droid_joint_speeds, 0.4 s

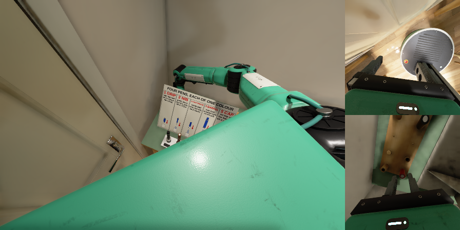R joints 54 32 -83 51 -107 61 -47, 662 -349 866, 0 0 -100, -93 36 0, 31. L joints -36 24 -19 95 8 -53 25, 130 289 706, 0 0 -100, 0 -100 0, 110. Torso joints 901. Base. Head -26 60. Camera 113 -29 1675, 45 -22 -87, -43 -90 0

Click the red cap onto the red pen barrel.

[-0.05, -0.11, 0.01, -0.22, 0.03, -0.09, -0.12, 0.72, 0.00, 0.00, 0.00, 0.00, 0.00, 0.00, 0.00, 0.00, 0.000, 0.000, 0.000, 0.000, 0.00, 0.00]
